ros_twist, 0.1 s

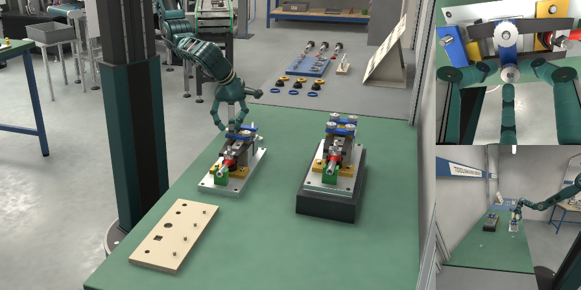R 563 -116 131, 1 -1 -100, -19 -98 1, 33, tips 0 -25 152, 21 12 152, -21 12 152. Base. Camera 1481 -1060 699, -65 63 -43, 70 71 -2

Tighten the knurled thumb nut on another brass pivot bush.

twist: {linear: {x: -0.007, y: -0.002, z: 0.006}, angular: {x: 0.01, y: -0.02, z: 1.99}}
gripper: {position: 0.034}
thumb: {thumb_x: 0.000, thumb_y: 0.000, thumb_z: 0.000}
index: {index_x: 0.000, index_y: 0.000, index_z: 0.000}
middle: {middle_x: 0.000, middle_y: 0.000, middle_z: 0.000}
cmd_vel: {linear: {x: 0.000, y: 0.000}, angular: {z: 0.00}}
